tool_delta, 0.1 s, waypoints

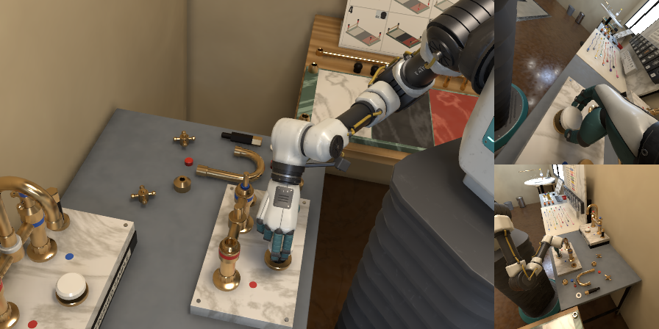R 141 853 674, 0 100 -2, -18 -2 -98, 45, tips 15 13 124, 24 73 125, 6 73 125, -10 42 56, -22 41 51. Base. Camera 938, 6 69 73, 100 -8 0

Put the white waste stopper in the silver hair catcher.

R500501503500500500485t501515498i499493499m500493498r500500500l501499501 B500499500
